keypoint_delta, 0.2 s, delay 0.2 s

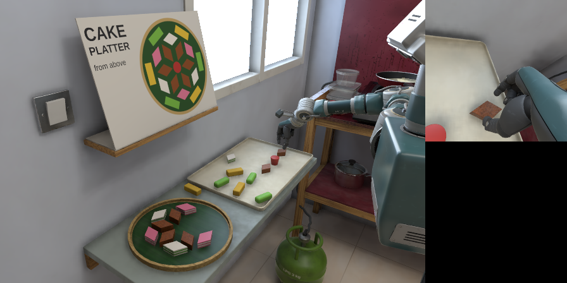R 310 607 1297, -11 99 -2, -22 0 97, 26, tips 15 18 124, 15 75 126, 6 44 74, -10 40 66, -21 39 59. Base. Camera 666, 0 42 91, 100 -1 0

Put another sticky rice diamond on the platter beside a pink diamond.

R502505499501499496499499505t500497500i500503500m500500500r500500500l500500500 B500500500
